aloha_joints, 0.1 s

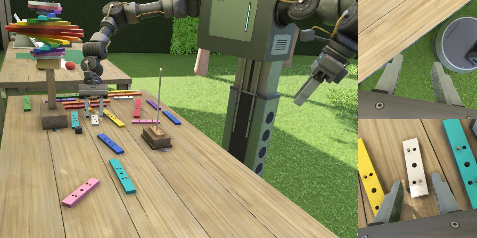R joints 75 47 -114 85 -17 13 -117, 577 -247 19, 26 62 -74, 92 -39 0, 41. L joints 24 103 -27 135 -56 16 -108, 334 424 244, 19 -37 -91, -89 -46 0, 42. Torso joints 775. Base. Camera 1033 739 427, -63 -69 -36, -76 65 9
[0.421, 1.805, -0.465, 2.351, -0.984, 0.283, -1.893, 0.38, 1.304, 0.819, -1.996, 1.488, -0.293, 0.226, -2.045, 0.37, 0.775, 0.000, 0.000, 0.000]

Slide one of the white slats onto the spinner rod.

[0.421, 1.805, -0.465, 2.350, -0.984, 0.283, -1.893, 0.38, 1.304, 0.818, -1.995, 1.488, -0.293, 0.226, -2.045, 0.04, 0.775, 0.000, 0.000, 0.000]
